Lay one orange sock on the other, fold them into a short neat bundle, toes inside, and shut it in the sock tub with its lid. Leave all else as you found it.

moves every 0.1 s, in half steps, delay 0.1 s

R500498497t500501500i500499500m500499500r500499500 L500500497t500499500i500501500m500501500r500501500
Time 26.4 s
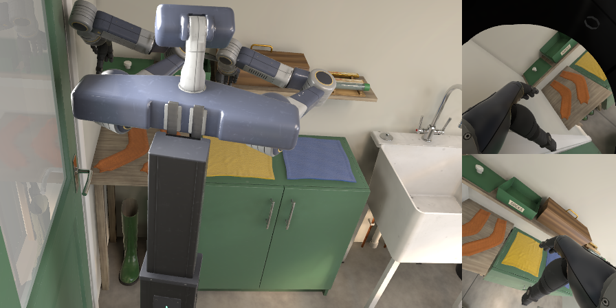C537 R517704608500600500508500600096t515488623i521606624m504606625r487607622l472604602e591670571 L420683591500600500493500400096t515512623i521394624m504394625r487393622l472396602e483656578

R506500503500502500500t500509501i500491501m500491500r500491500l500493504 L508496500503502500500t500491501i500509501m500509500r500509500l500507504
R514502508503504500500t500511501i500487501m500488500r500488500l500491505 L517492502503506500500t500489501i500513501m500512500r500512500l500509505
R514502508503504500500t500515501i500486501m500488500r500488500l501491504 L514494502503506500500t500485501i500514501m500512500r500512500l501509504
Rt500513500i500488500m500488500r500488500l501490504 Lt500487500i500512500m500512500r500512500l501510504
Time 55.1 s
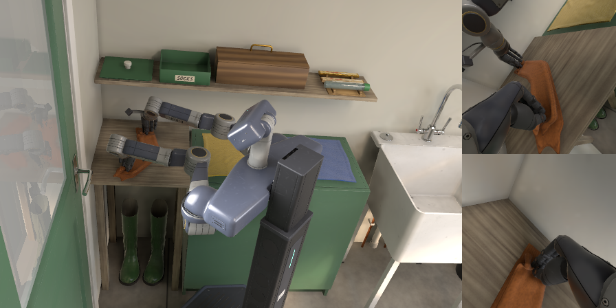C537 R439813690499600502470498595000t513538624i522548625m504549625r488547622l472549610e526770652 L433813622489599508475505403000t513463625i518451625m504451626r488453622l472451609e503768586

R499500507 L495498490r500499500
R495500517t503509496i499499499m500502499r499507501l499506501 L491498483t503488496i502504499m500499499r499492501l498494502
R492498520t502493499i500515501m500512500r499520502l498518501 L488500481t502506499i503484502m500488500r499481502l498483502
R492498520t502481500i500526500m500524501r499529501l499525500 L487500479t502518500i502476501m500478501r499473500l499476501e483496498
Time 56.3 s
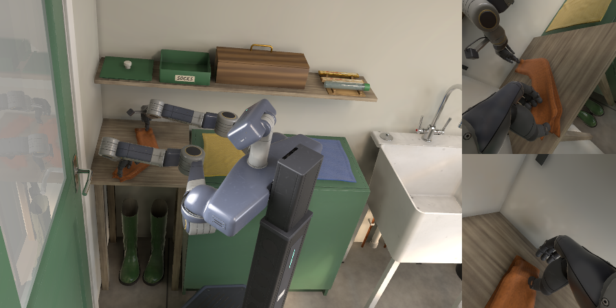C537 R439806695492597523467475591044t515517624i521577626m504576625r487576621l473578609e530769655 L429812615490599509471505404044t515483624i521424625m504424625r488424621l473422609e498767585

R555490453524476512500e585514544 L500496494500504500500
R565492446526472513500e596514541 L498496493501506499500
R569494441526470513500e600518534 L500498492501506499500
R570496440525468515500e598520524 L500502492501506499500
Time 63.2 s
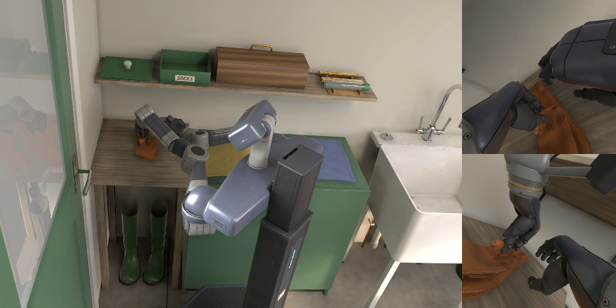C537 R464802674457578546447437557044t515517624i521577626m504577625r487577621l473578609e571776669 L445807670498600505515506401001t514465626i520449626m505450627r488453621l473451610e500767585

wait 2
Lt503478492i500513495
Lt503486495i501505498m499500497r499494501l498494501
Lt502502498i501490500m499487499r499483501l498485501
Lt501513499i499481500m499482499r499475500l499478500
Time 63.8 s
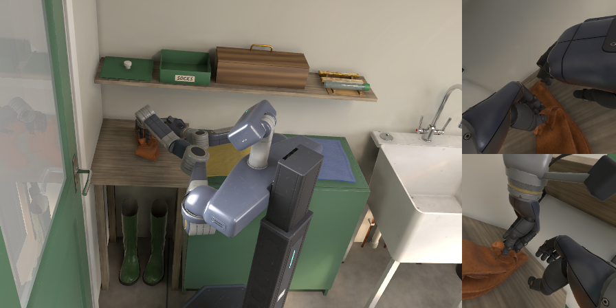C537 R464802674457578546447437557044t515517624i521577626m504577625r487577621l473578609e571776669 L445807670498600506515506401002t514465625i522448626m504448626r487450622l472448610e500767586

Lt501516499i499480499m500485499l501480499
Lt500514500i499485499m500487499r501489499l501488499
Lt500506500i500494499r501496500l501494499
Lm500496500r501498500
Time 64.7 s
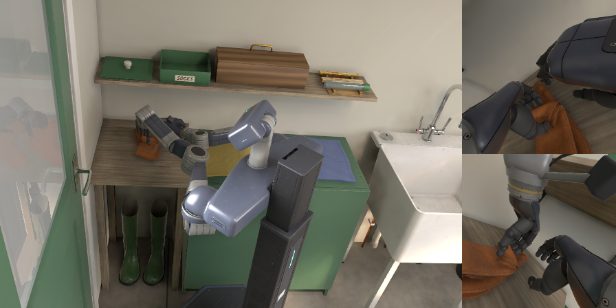C537 R464802674457577547448436556044t515517624i521577626m504577625r487577621l473578609e571776669 L445807670498600506515506401038t515480624i521427625m504427625r487426622l472425609e501767586

R497470500509498514500 L498450482500492500500
R490468507508498515500 L498430468500484500500
R481476515500498514500 L496422449499476499500
R474488519493498510500e490502499 L492422435499470499500
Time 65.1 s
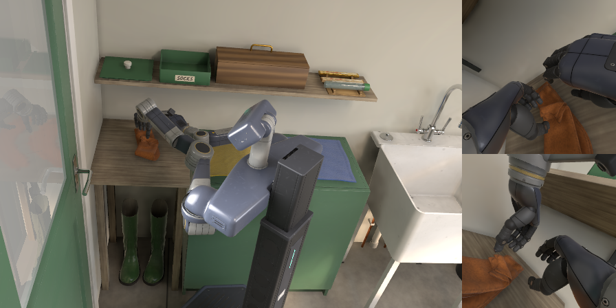C537 R462796676449569551454428552044t515517624i521577626m504577625r487577621l473578609e572777669 L444795665497600505524506403038t515480624i521427625m504427625r487426622l472425609e504762586

R470496521489498509500e492502500 L491422431499466499500
R468498522489498509500e492504500 L491422428496464499500
R470498524488498507500 L491422428494464497500e514488497
R470500524486498506500 L491422431497466497500e493500502
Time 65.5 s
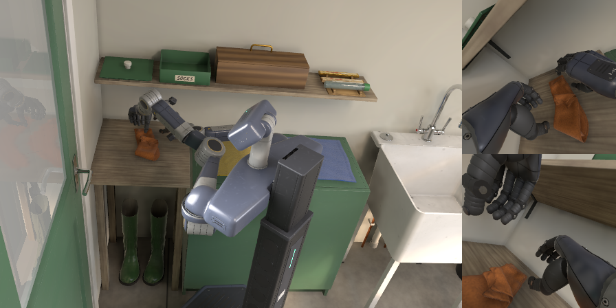C537 R455795681444570544458430557044t515517624i521577626m504577625r487577621l473578609e570778669 L442778650497600503549504413038t515480624i521427625m504427625r487426622l472425609e514756585

R465506525482504499500 L492430435497468497500e489502500
R461512530476510491500 L492436441497472497500e480500501
R456516533470516480500 L491442448497474497500e469502501
R453524533464520471500 L493450452499476499500e472500501
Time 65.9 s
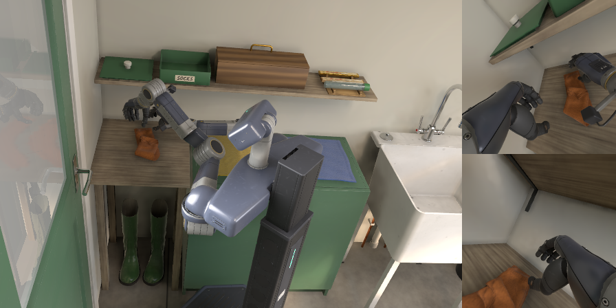C537 R446798688448578534459442570044t515517624i521577626m504577625r487577621l473578609e563776668 L441762637499600502568502426038t515480624i521427625m504427625r487426622l472425609e513757585

R453526533462520470500 L494456456499480499500e473498499
R457526531462518470500 L496458461499482499500e477492498
R468530522468514467500 L498468470499486499500e480490498
R479534513475510468500 L499480480499492499500e479496499
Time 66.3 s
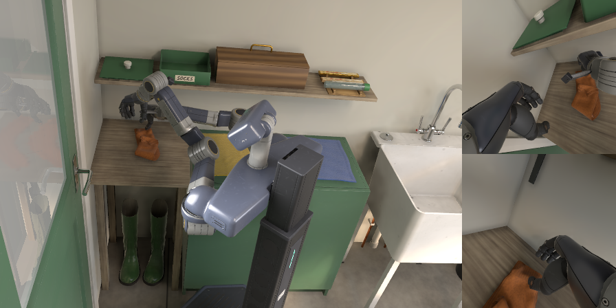C537 R438804694469594517460471587044t515517624i521577626m504577625r487577621l473578609e544769663 L439754629499600501577501437038t515480624i521427625m504427625r487426622l472425609e508756585

R489536506481508468500 Le487502499
R494534500485504469500
R499526499491500478500
R501516499495500485500
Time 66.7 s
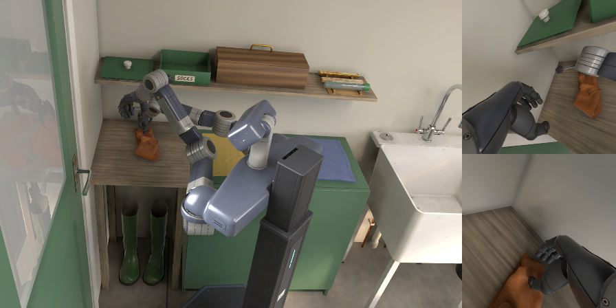C537 R435813696496600500461498592044t515518624i521577626m504577625r487577621l473578609e527767653 L439752627500600500580500440038t515480624i521427625m504427625r487426622l472425609e506756585

hold
hold
Rt499498501 L499500499
hold
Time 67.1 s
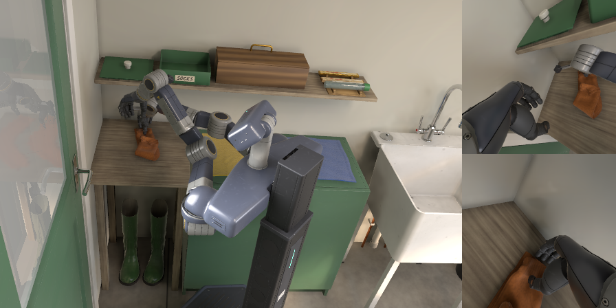C537 R435814695501600498461502592042t516519624i521577626m504577625r487577621l473578609e522766648 L439752627500600500580500440038t515480624i521427625m504427625r487426622l472425609e506756585

Rt499502501i500495500m500496500r500496500l500496500
R503508497t499504500m500495500r500495500l500495500
R504508496t499504500i500494500l500495500
R507508496t500505500i500494500m500495500r500495500l500495500
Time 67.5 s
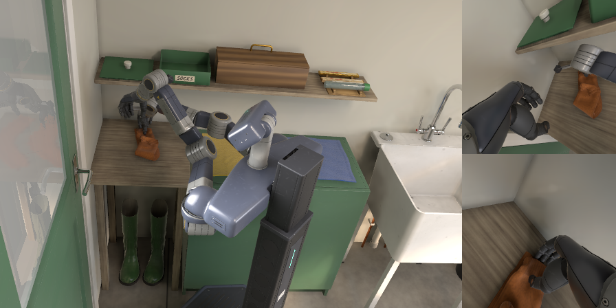C537 R435814695501600498461502592036t515521624i521572626m504573625r487573621l473574609e521766648 L439751626500600500580500440038t515480624i521427625m504427625r487426622l472425609e506756585

R507508496i500494500m500495500r500495500l500495500
R506508497t500504500i500494500l500495500
R504508496t500504500i500494500m500495500r500495500l500495500
R505508494t500504500i500494500m500495500r500496500l500495500
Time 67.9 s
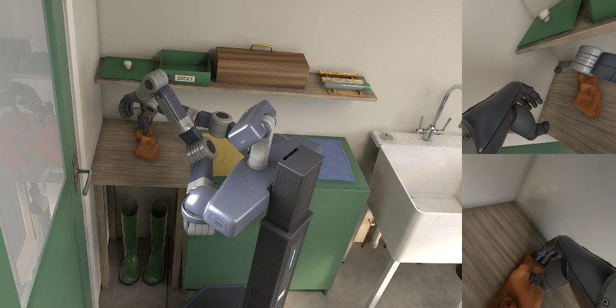C537 R436814694500600498461502592026t515525624i521566626m504568625r487568621l472569609e523767649 L439751626500600500580500440038t515480624i521427625m504427625r487426622l472425609e506756585

R505508494t500504500i500494500m500495500r500496500l500495500
R506508497t500504500i500494500m500495500r500495500l500495500
R506508497t500504500i500494500m500495500l500495500
R505508494i500493499m500495500r500495500l500495500
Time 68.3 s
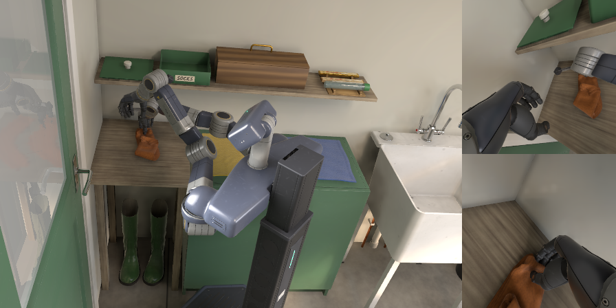C537 R436814693500600498461502592015t515530624i521559626m504562625r487562621l472562609e524767650 L439751626500600500580500440038t515480624i521427625m504427625r487426622l472425609e506756585

Rt500504500i500493499m500495500r500495500l500495500
R504508496t500503500i500493499m500495500r500495500l500495500
R505508494t499504501m500495500r500495500l500495500
R505508494t500504500i500494499m500494500r500495500l500495500
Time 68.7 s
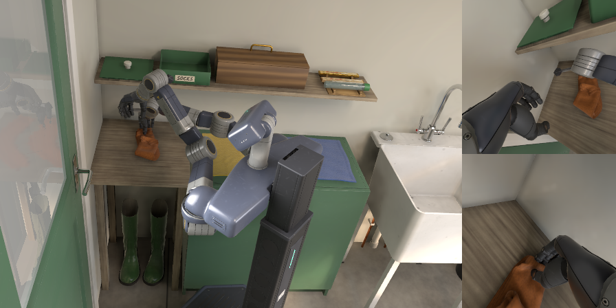C537 R437814692500600499461501592006t515534624i521553626m504556626r487556621l472556609e524767651 L439751627500600500580500440038t515480624i521427625m504427625r487426622l472425609e506756585

R505508494t500504500i500494498m500494499r500495500l500495500
Rt500506500i499497499m500493499r500495500l500495500
R504506496t500502500i499497499m500495499r500494500
R507496493507502501500t500508498i499493498m501496498
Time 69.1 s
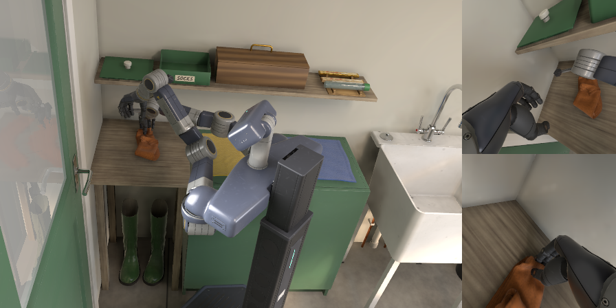C537 R437813691500600499461501592002t516536625i522553626m503552627r487551622l472550609e525767652 L439751627500600500580500440038t515480624i521427625m504427625r487426622l472425609e506756585

R507484490514502505500t501516495i499487496m501494497l501499500
R507464487523502508500t502521492i498485494m501493496
R508448483529502510500
R506452481524502509500
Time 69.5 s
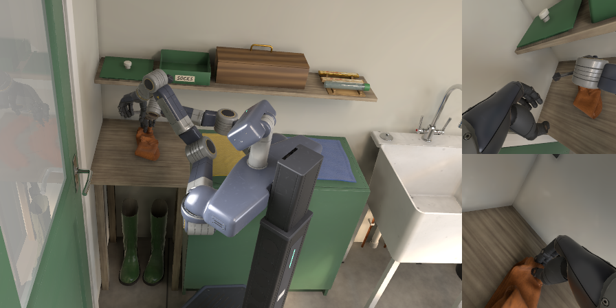C537 R438808690496599512462488592000t515537625i521552626m504551626r487547622l473549609e529766654 L439752627500600500580500440038t515480624i521427625m504427625r487426622l472425609e506756585

R504466487519500506500
R503484494t502519493
R503494497503500500500
R500498497
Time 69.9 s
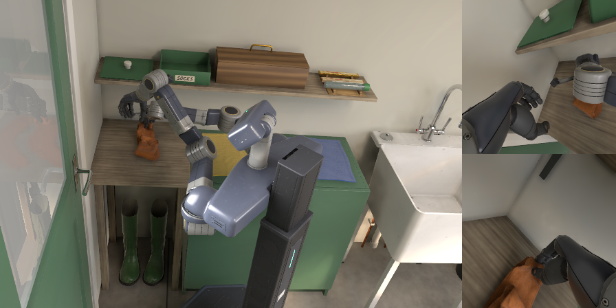C537 R438802688492597523463476590000t515537625i520552626m504551626r487547622l473549609e532763657 L439751627500600500580500440038t515480624i521427625m504427625r487426622l472425609e506756585

R500498497
Re497492497
hold
hold
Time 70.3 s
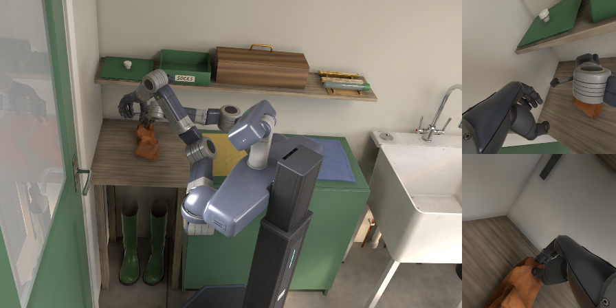C537 R438802688492597523463476590000t515537625i520552626m504551626r487547622l473549609e532762656 L439752627500600500580500440038t515480624i521427625m504427625r487426622l472425609e506756585

hold
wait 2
R504490487506502503500
R505478474514502505500
R507464457523504508500
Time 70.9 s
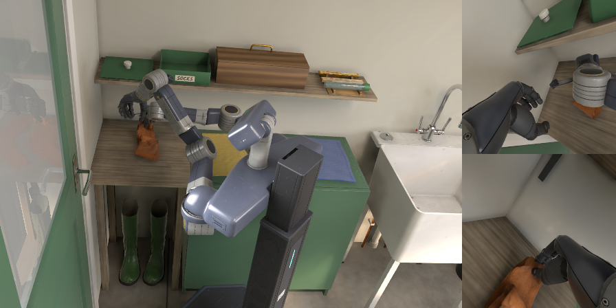C537 R439801687491596526464473589000t515537625i520552626m504551626r487547622l473549609e532762657 L439752627500600500580500440038t515480624i521427625m504427625r487426622l472425609e506756585

R511454442529506510500
R512458429527506509500
R515470423520506508500
R516484419509506505500e480490484
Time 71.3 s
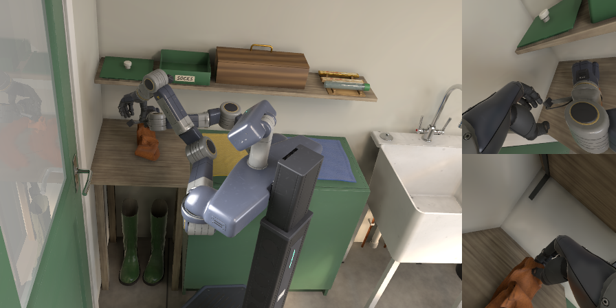C537 R441792675486588545470453583000t515537625i520552626m504551626r487547622l473549609e531758656 L439751627500600500580500440038t515480624i521427625m504427625r487426622l472425609e506756585

R516496419496504502500e480494484
R516512422482504499500e484504488
R516526427472504498500
R514540439470502497500
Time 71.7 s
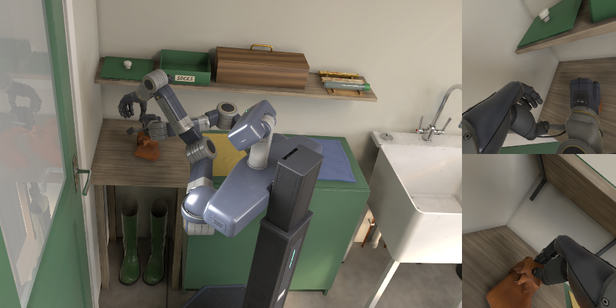C537 R444792660485590541474456586000t515537625i520552626m504551626r487547622l473549609e528757653 L439752627500600500580500440038t515480624i521427625m504427625r487426622l472425609e506756585

R511546450472502498500
R507540466477502498500
R505526480486500498500
R503514491
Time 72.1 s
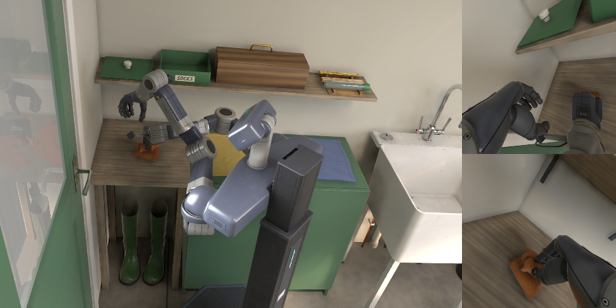C537 R446802648488597521475476594000t515537625i520552626m504551626r487547622l473549609e526764652 L439752627500600500580500440038t515480624i521427625m504427625r487426622l472425609e506756585

R501504496
hold
hold
R501498493t502518493i499487495m501495497r500501500l499501500
R501500487t501503500i501502501m500509502r499513504l495513503
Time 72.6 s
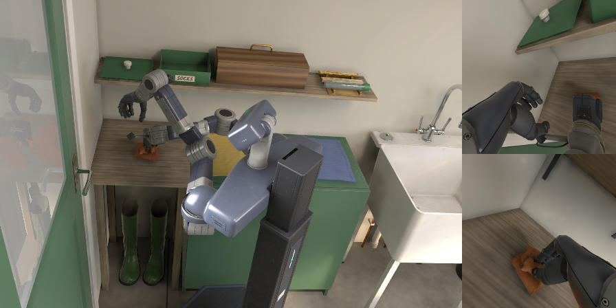C537 R447804647488597520474477594000t515537625i520552626m504551626r487547622l473549609e526765652 L439752627500600500580500440038t515480624i521427625m504427625r487426622l472425609e506756585

R502502480t500473503i502531503m499535504r497534505l494534502
R505502474t500454499i501545500m500548501r500551502l499548495
R505502472t500453497i500548497m500545497r501545497l503540491
R503502470l504520493e491498492
